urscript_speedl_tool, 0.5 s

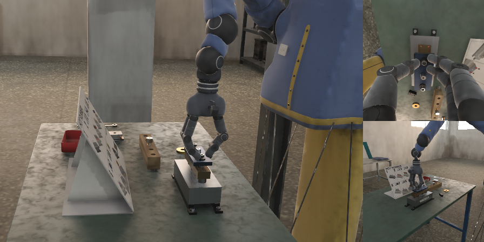R 86 448 1208, 0 100 0, -98 0 -19, 16, tips 0 -20 176, 15 18 178, -15 18 178. Base. Camera 604, 2 29 96, 100 -5 0

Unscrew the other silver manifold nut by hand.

speedl(in_tool([0.003, 0.003, -0.002, 0.00, 0.00, 1.91]), a=5)
rq_move(229)
set_thumb([0.000, 0.000, 0.000])
set_index([0.000, 0.000, 0.000])
set_middle([0.000, 0.000, 0.000])
set_base([0.000, 0.000, 0.000])
